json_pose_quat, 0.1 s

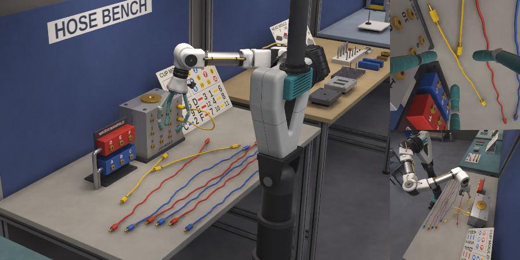R 609 -207 172, 11 24 -97, -77 63 7, 61, tips 0 -37 200, 32 18 199, -32 18 199. Base. Camera -831 1565 1159, 54 -74 -40, -80 -60 0
{"arm": {"position": [0.609, -0.207, 0.172], "rotation": [0.100, -0.422, 0.897, 0.084], "gripper": 0.061, "thumb": [0.000, -0.037, 0.200], "index": [0.032, 0.018, 0.199], "middle": [-0.032, 0.018, 0.199]}, "base": [0.000, 0.000, 0.000]}

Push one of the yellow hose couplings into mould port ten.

{"arm": {"position": [0.605, -0.181, 0.113], "rotation": [0.078, -0.519, 0.844, 0.107], "thumb": [0.000, -0.037, 0.199], "index": [0.032, 0.019, 0.199]}}
